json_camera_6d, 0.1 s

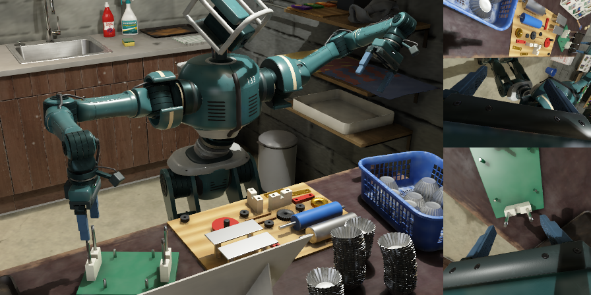R -316 184 1263, 1 91 42, -1 42 -91, 85. L 478 -217 1688, -51 86 1, -72 -42 -55, 110. Base. Camera 851, 0 -91 -42
{"right": {"position": [-0.316, 0.184, 1.263], "rotation": [1.000, -0.001, -0.015, -0.013, 0.419, -0.908], "gripper": 0.085}, "left": {"position": [0.478, -0.217, 1.688], "rotation": [0.469, 0.283, -0.837, -0.722, -0.422, -0.548], "gripper": 0.110}, "base": [0.000, 0.000, 0.000]}

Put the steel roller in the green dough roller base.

{"right": {"position": [-0.296, 0.130, 1.245], "rotation": [1.000, -0.005, -0.007, -0.004, 0.419, -0.908], "gripper": 0.085}, "left": {"position": [0.478, -0.217, 1.688], "rotation": [0.469, 0.283, -0.836, -0.722, -0.422, -0.548], "gripper": 0.110}, "base": [0.000, 0.000, -0.001]}
